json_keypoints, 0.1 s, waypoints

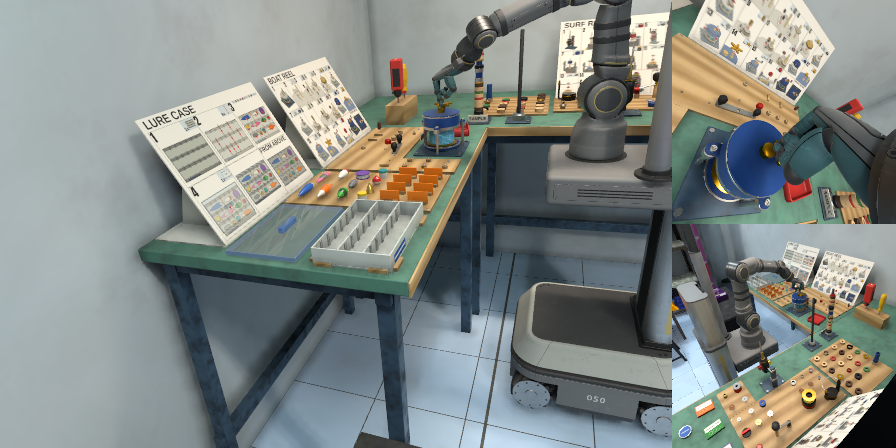R 463 50 939, 6 -3 -100, 89 -46 7, 0, tips 18 37 68, 14 44 106, 5 36 63. Base. Camera 166 1420 1223, 41 -81 -42, -91 -40 -11
{"arm": {"points": [455.9, 54.2, 1059.0, 454.2, 54.7, 938.6, 471.9, 45.5, 940.0], "thumb": [17.8, 36.8, 67.6], "index": [13.8, 43.9, 105.7], "middle": [4.9, 36.5, 62.7]}, "base": [0.0, 0.0, 0.000]}

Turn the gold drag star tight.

{"arm": {"points": [453.9, 52.5, 1063.8, 452.2, 53.0, 943.4, 469.9, 43.8, 944.7], "thumb": [17.7, 36.9, 67.7], "index": [11.6, 54.7, 107.8], "middle": [4.8, 36.8, 63.0]}, "base": [0.7, -0.5, 0.000]}
